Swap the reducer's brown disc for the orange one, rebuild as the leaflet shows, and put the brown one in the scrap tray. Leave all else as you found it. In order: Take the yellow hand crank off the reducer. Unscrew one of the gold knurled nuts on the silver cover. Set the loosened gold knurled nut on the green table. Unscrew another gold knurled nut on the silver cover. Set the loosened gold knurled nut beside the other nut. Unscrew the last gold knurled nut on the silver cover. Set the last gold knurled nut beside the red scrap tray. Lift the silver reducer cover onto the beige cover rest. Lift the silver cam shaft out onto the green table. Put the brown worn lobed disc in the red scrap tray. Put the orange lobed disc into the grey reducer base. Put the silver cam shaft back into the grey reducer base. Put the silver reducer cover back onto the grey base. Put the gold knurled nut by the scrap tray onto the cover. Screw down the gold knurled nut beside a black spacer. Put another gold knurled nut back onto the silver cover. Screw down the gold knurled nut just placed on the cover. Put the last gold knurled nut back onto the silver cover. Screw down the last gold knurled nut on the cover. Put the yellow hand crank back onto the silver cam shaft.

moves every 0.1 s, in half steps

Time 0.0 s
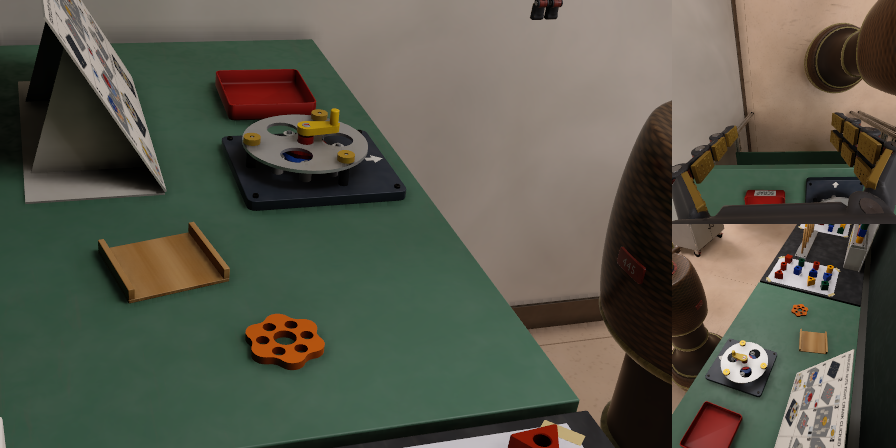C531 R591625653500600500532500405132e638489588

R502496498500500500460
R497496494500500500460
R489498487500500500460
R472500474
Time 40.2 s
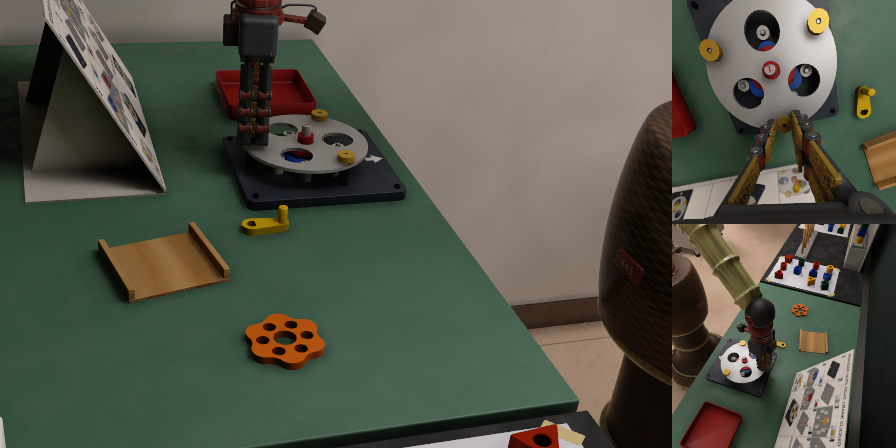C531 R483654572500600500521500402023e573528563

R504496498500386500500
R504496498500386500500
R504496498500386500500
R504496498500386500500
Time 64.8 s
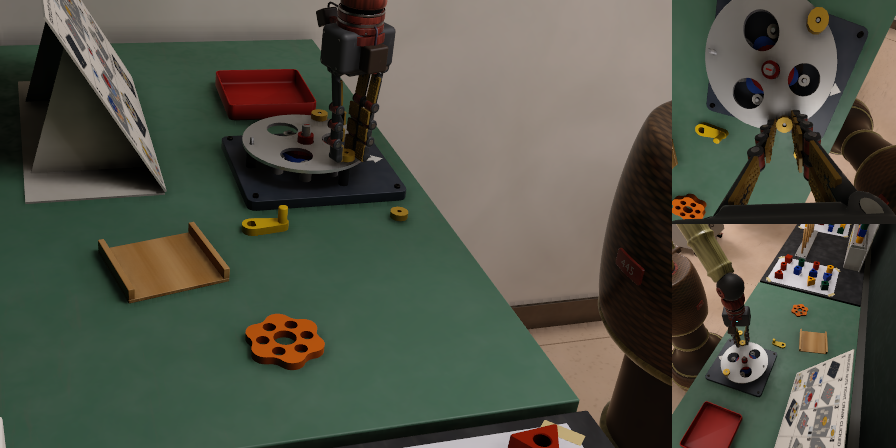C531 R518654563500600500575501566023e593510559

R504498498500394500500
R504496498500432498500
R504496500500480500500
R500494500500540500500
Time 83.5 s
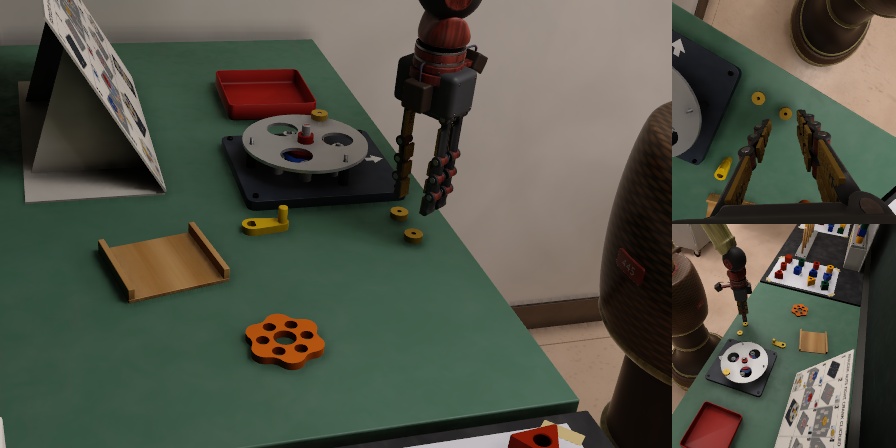C531 R541652534499600500575500434040e605501545

R495436516500520500500
R487460529500538498500
R474482548500562498500
R466494565500584500500
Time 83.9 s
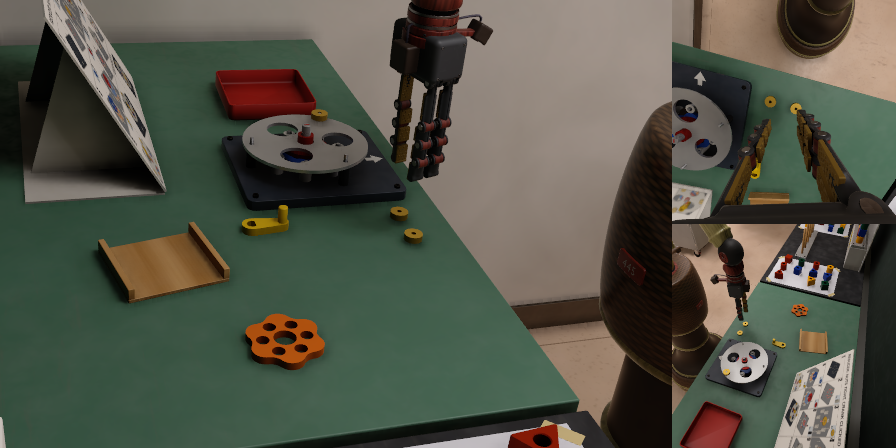C531 R539644539500600500555500417040e609498548

R463498579500600500500
R461496583500608500500
R459496585500612500500
R459498585502614500500
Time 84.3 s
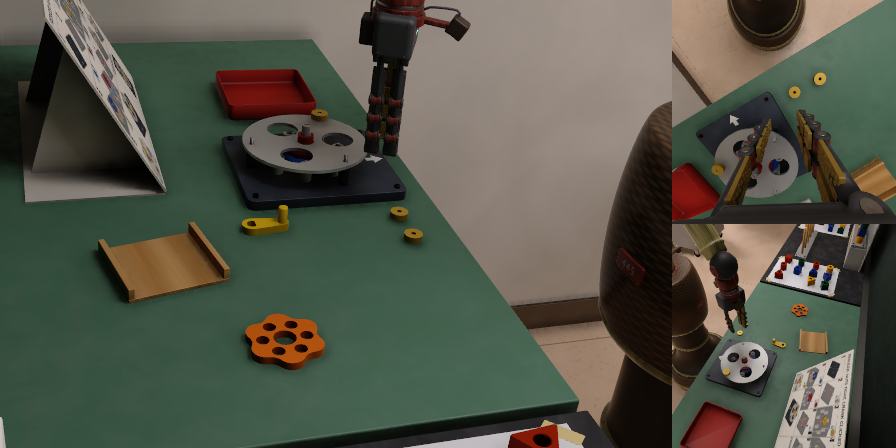C531 R529645558500600499473499404040e604500555

R457498585502614500500
R459498585502614500500
R459496585502614502500
R459496583502612502500
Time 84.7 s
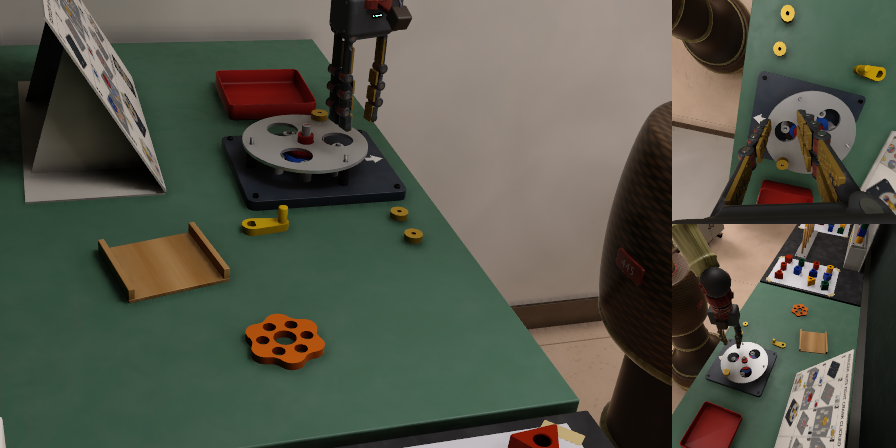C531 R519645576500600500411500455040e598505564

R459496583502612500500
R459496581502610500500
R462496573502600500500
R471498560502586502500
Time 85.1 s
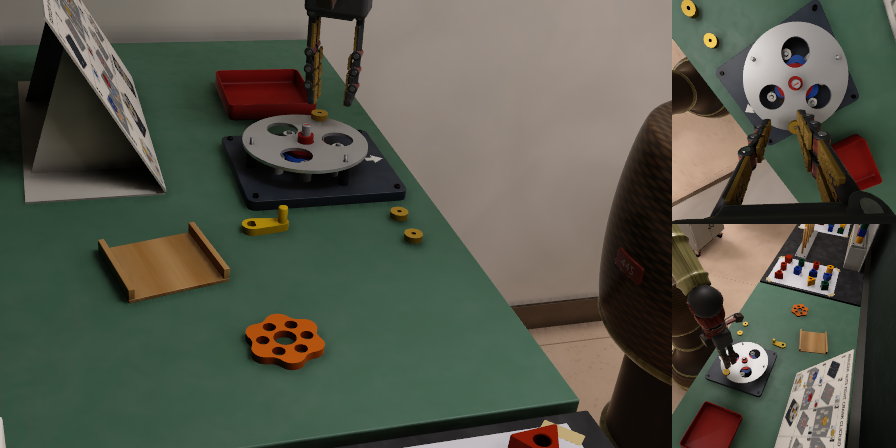C531 R511645593501600499404501528040e592510572

R480508542502562502500
R488520525502538502500
R497534510502518500500
R500538502
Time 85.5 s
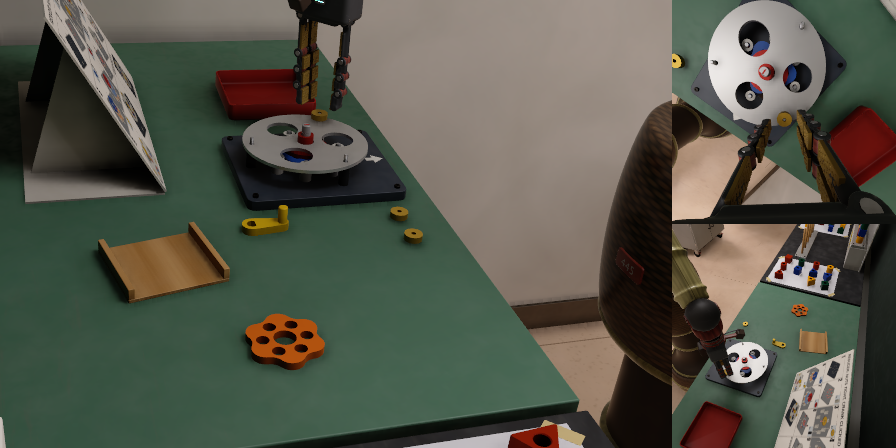C531 R508650598501600500414501552040e588515576

R502532498
R502518498500500502475
R504506498
hold
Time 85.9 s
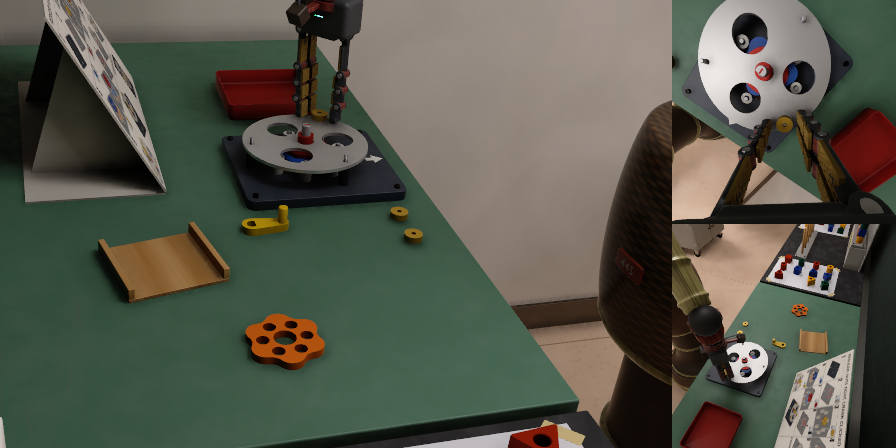C531 R508655598501600500414501552040e586517576

R502498498
hold
hold
hold
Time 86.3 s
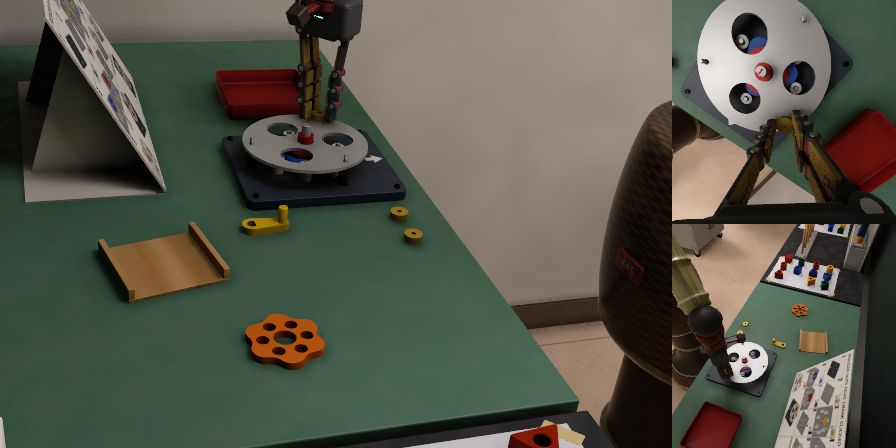C531 R508655598501600500414501552024e586518576

hold
hold
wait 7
R504494498
R504494496
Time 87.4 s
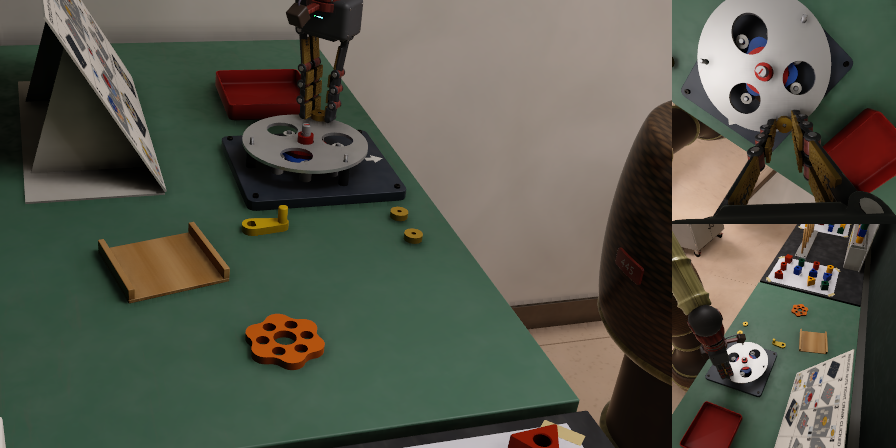C531 R508655598500600500414501552023e586517576

hold
hold
R504494496500456500500
R504494496500412500500
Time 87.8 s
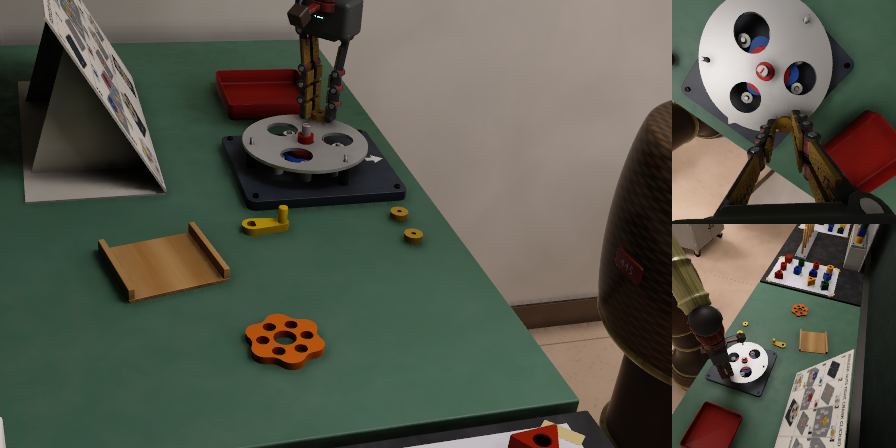C531 R508655598500600500409501542023e586517576

R504494496500392500500
R504494496500390500500
R504494496500390500500
R504494496500390500500
